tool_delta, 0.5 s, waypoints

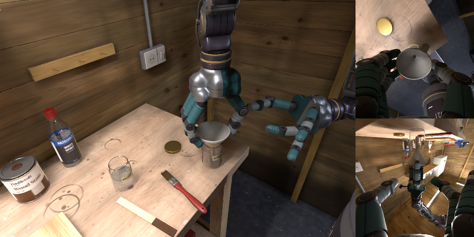R 267 438 619, -99 -6 -16, 16 0 -99, 109, tips 0 -70 232, 37 163 208, 0 67 235, -37 164 207. L 89 456 579, 0 100 0, 99 0 16, 106, tips 0 66 233, 37 -56 235, 0 -68 235, -37 -58 235. Camera 604, -4 56 82, 100 7 0

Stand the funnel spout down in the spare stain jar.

R500500500500500500501t500499500i500502499m500500500r500500500 L500499505500500500485t500495500i500502500m500504500r500503500
